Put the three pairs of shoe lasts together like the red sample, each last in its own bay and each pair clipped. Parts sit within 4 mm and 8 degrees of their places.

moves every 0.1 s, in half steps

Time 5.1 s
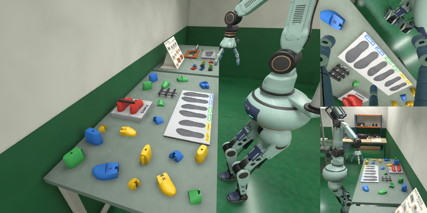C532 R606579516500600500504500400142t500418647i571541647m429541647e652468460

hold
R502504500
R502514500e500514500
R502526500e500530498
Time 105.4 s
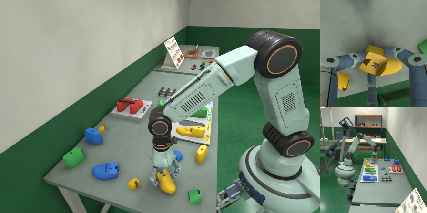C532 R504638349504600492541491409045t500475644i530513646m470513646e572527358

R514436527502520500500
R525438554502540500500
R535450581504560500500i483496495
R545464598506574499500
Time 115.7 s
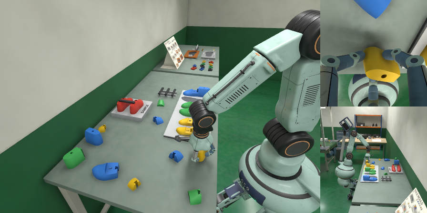C532 R544636374513598518556478580038t500474645i524513646m476513646e599515361

R503428530496478498500
R497430554494462497500
R490438571492448495500
R489448581490440495500
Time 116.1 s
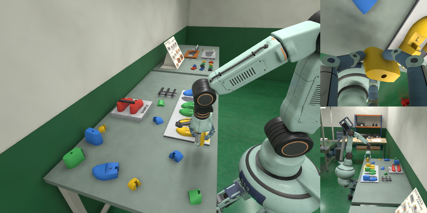C532 R543622384509598516532482593038t500474645i524513646m476513646e609513359

R490462587492434499500
R494480595494426505500
R502492596497422510500
R510498591501426512500
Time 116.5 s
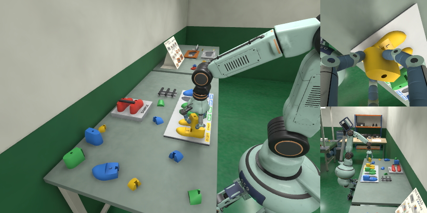C532 R542616404499599512480488597038t500474645i524513646m476513646e609514357

R516500587503426510500
R524498588505422508500i483493493m517494493
R532498588509420507500
R541498575511422507500
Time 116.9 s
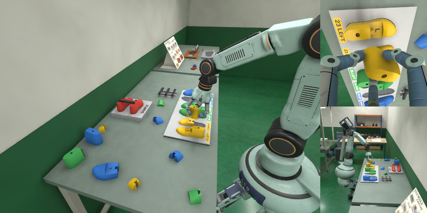C532 R546616423485598509431483571038t500474645i524513646m476513646e605514358

R549502556510430505500
R551512528510446505500
R547526508508460503500
R532548499506476501500
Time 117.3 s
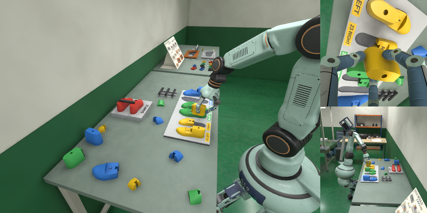C532 R557618430477597507409476535038t500475645i524513646m476513646e604514358

R518562498502488500500
R508552497
R502534498
R500516498
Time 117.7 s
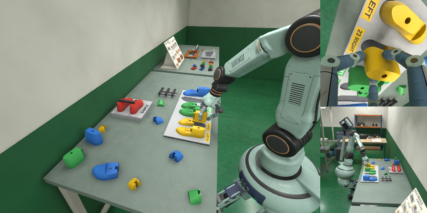C532 R559629430477597507408476530037t500475645i524513646m476513646e600515363

hold
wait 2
R500500500
R500502500502500500500t500509497i482494493
R500504500
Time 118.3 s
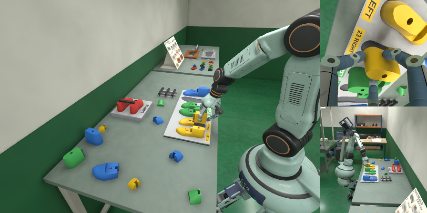C532 R559630430477597508408476530037t500475645i524513646m476513646e600515364

R500506500500498500500
R498508500
R498508500
R500508500
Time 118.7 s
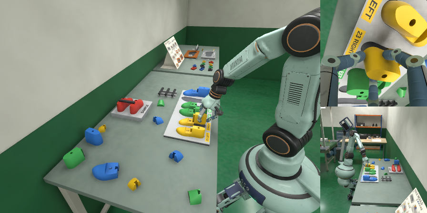C532 R559632430477597507407476529037t500475645i524513646m476513646e599515365

R502506500
R502506500m518494493
R500508500
R500510500
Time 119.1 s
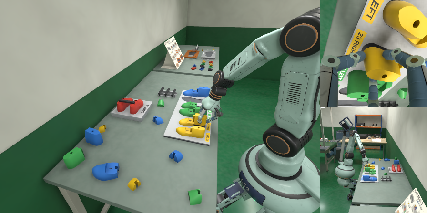C532 R559634430477597507407476529037t500475645i524513646m476513646e599515366

R500510500
R500510500
R500510500
R500510500
